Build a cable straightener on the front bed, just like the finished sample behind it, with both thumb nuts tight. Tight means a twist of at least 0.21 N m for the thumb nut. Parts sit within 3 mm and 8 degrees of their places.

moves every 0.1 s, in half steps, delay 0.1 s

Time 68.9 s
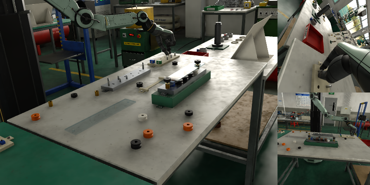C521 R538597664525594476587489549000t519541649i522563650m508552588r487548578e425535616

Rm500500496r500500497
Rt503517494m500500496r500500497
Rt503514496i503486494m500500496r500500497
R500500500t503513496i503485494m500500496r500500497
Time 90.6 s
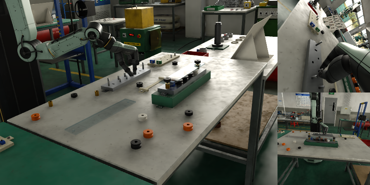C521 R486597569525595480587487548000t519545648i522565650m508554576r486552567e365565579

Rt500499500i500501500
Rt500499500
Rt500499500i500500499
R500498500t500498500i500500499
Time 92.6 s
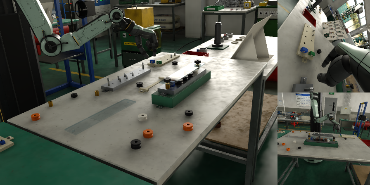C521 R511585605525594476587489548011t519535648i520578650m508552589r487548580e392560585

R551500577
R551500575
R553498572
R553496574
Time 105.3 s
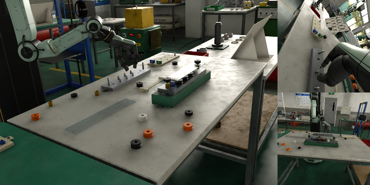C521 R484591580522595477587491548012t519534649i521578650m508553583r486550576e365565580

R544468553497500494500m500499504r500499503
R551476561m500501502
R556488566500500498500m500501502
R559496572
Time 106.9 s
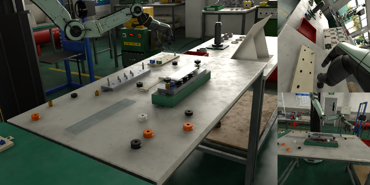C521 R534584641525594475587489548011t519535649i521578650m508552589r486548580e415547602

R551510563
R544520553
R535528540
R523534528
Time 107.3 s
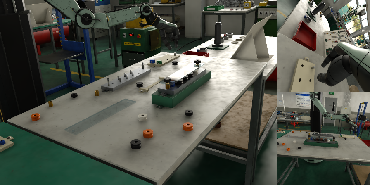C521 R545588655525594475587490548011t519535649i521578650m508552589r486548580e427535611

R512528513
R504518500
R500510496
hold
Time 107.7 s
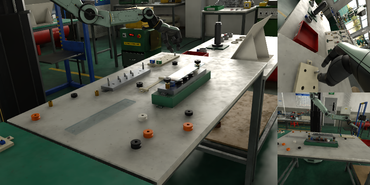C521 R547593657526594476587489549011t519535649i521578650m508552589r486548580e431529614

hold
R502510498
R502520498
R502522498
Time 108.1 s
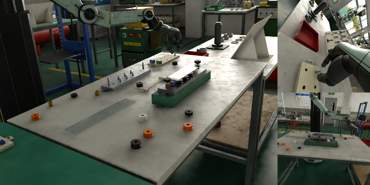C521 R547594657526594476587489549011t519535649i521578650m508552589r486548580e431530614

R500518498
R500510498
R500504500
hold
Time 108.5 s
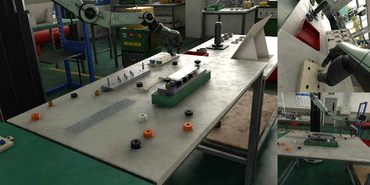C521 R547598657526594476587489549011t519535649i521578650m508552589r486548580e432529614

hold
Rt501504500i500496500
Rt501505500i500494500
Rt501505500i500494500
Rt501505500i501494500
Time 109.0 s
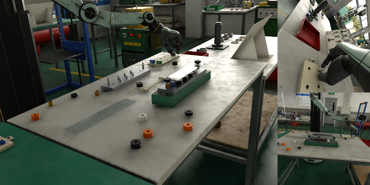C521 R547598657526594476587489549006t519538649i521574650m508552589r486548580e432528615

Rt501505500i501494500
Rt501505500i501494500
Rt501505500i501494500
Rt501503500i501494500
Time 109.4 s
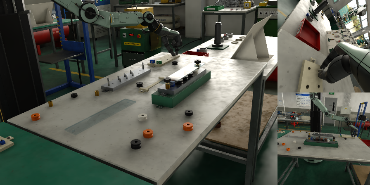C521 R547598657526594476587489549000t519543649i522567651m508552589r486548580e432528614

Rt501505498i501494497m500500499r500500499
Rt502511496i502488495m500500496r500500496
Rt502516494i502485493
Rm500500496r500500496
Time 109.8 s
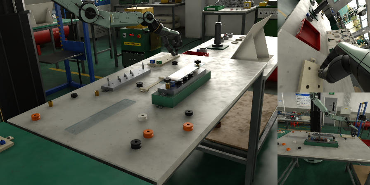C521 R547598657526594476587489549000t519544648i522565650m508553587r486548577e432528614

Rm500500496r500500497
R500498500m500500496r500500497
R500494500m500500496r500501497
R500488500t503512497i502487496m500500496r500501497
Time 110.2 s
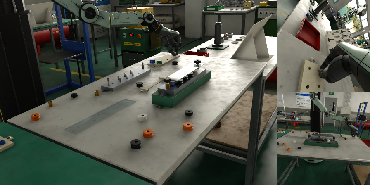C521 R547598657526594476587489549000t518545648i522565650m508553582r486549573e432529614

R500486498t502507498i501492497m500500496r500501497
R500482498t502506499i501493498m500500497r500501497
R498480498m500501498
R500474500r500501498
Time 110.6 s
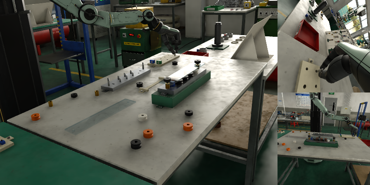C521 R547594657526594476587488549000t519544649i522566650m508553578r486550569e431530614

R500472500r500501499
R500474500
R498480500
R500488500
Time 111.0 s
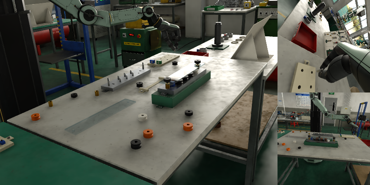C521 R547589657526594476587488549000t519544649i522566650m508554577r486551568e431531614

R500496500
hold
hold
R490492487
R481484472
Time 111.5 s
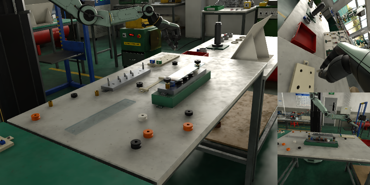C521 R547588657526594476587489549000t519544649i522566650m508554577r486551568e431531614

R471478455t502508497
R464474446t502509497i502491497
R459480438t502510497i502489496m500500499
R456486433t502512496i502487495
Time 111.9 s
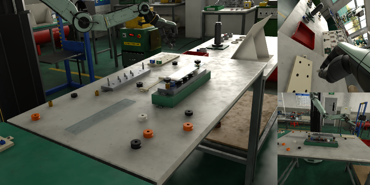C521 R541583648526594476586488549000t519544648i522566650m508554577r486551568e423540607

R451492427t502513496i502486495
R449496425498502504500t502515495i502485494r500501499
R447498424
R447500422
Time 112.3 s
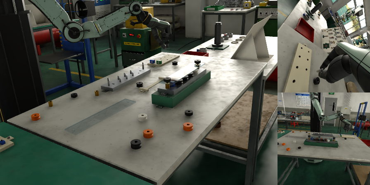C521 R530581632526594476587488549000t519545648i522565650m508554576r486551568e413550598

R447502424500500504500t503515495
R449502425
R449502425
R447504424
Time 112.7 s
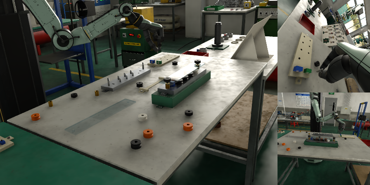C521 R518580616525594477587489549000t519545648i522565650m508554576r486552567e401557590

R447504424
R449502425498500504500
R451500425
R453502423
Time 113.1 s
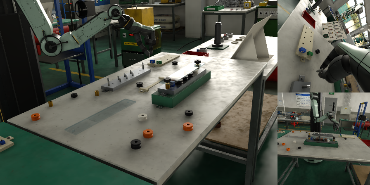C521 R507581599524594477587490549000t519545648i522565650m508554576r486552567e390561583

R456512431500502502500
R459524440
R467532456
R476536469
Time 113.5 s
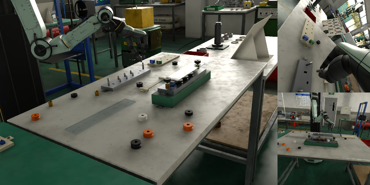C521 R496583584523595477587490548000t519545648i522565650m508554576r486552567e379563580

R488534481
R497528494
R500520498
R500512500
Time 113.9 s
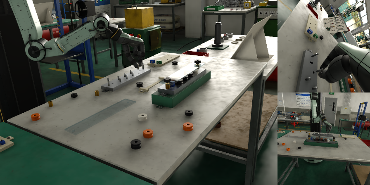C521 R493591580523595477587491548000t519545648i522565650m508554576r486552567e374564579

R500506500
hold
hold
R500502500
R500504498
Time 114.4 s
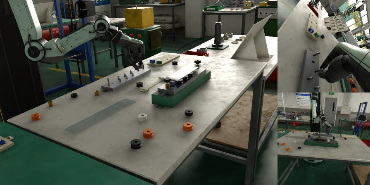C521 R493592579523595477587491548000t519545648i522565650m508554576r486552567e374564579

R500504498
R500504500
R500504500
R500504500
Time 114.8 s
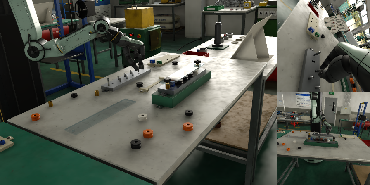C521 R493593579523595477587491548000t519545648i522565650m508554576r486552567e373564579

R500504500
R500504498
hold
hold
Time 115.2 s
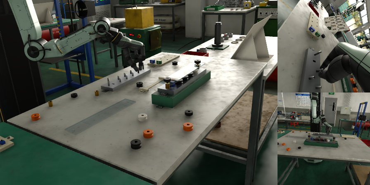C521 R493594579523595477587491548000t519545648i522565650m508554576r486552567e373564579

hold
R498502502
hold
R498502502
hold
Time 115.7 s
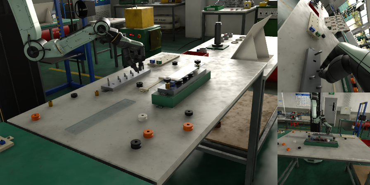C521 R493595579523595477587491548000t519545648i522565650m508554576r486552567e373564579

hold
R500504498
hold
R500504500
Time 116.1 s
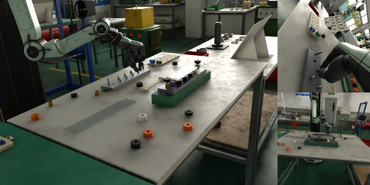C521 R493595579523595477587491548000t519545648i522565650m508554576r486552567e373564579

hold
hold
R500502500
R502500500
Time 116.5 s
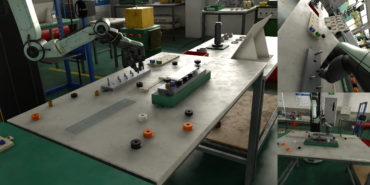C521 R493595579523595477587491548000t519545648i522565650m508554576r486552567e373564579

R502500498
R502500498
R502500498
hold
